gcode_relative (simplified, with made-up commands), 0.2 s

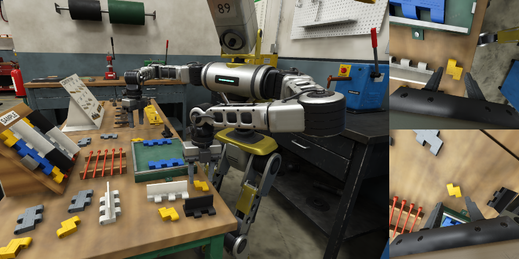R 332 -336 96, 0 0 -100, -95 -31 0, 51. L 358 125 37, 0 0 -100, -87 49 0, 51. Base. Camera 773 540 412, -64 -69 -34, -74 67 2

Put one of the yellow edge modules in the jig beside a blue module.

T1 G91 G1 X-0.8 Y-3.7 Z0.0 A0.0 B0.0 C0.4 S50.7
T2 G91 G1 X0.0 Y-0.2 Z-2.0
